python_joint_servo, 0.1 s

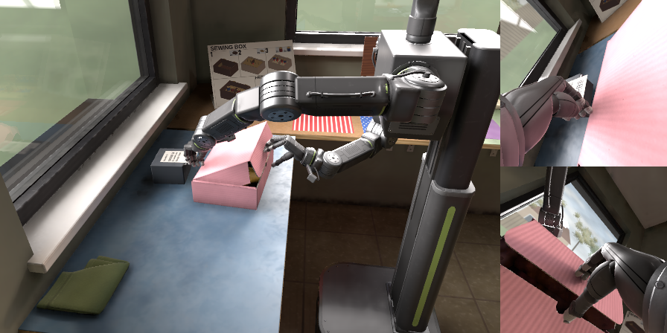R joints -7 9 -50 103 68 54 -78, 437 -7 130, 95 -4 -31, 31 -1 95, 50, tips 8 -18 100, 18 44 106, 3 46 105, -10 45 102, -23 41 92. L joints 95 13 -138 62 -19 16 130, 649 46 95, 6 -7 -100, -63 77 -9, 0, tips 11 -56 95, 17 -35 103, 3 -39 102, -10 -42 102, -23 -44 91. Torso joints 727. Base. Camera 295 1093 753, 15 -84 -52, -98 -17 -1
right.servo_j([-0.118, 0.155, -0.869, 1.805, 1.192, 0.949, -1.368])
right.gripper.move(0.050)
right.move_thumb(0.008, -0.018, 0.100)
right.move_index(0.018, 0.044, 0.106)
right.move_middle(0.003, 0.046, 0.105)
right.move_ring(-0.010, 0.045, 0.102)
right.move_little(-0.023, 0.041, 0.092)
left.servo_j([1.663, 0.231, -2.403, 1.076, -0.332, 0.280, 2.267])
left.gripper.move(0.000)
left.move_thumb(0.011, -0.056, 0.095)
left.move_index(0.017, -0.035, 0.103)
left.move_middle(0.003, -0.039, 0.102)
left.move_ring(-0.010, -0.042, 0.102)
left.move_little(-0.023, -0.044, 0.091)
torso.move(0.727)
base.move(0.000, 0.000, 0.000)

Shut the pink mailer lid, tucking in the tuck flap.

right.servo_j([-0.145, 0.137, -0.843, 1.836, 1.269, 0.900, -1.442])
right.gripper.move(0.051)
right.move_middle(0.003, 0.048, 0.107)
right.move_little(-0.022, 0.041, 0.092)
left.servo_j([1.653, 0.230, -2.402, 1.072, -0.333, 0.282, 2.263])
left.move_thumb(0.017, -0.070, 0.085)
left.move_index(0.015, -0.022, 0.095)
left.move_middle(0.004, -0.036, 0.100)
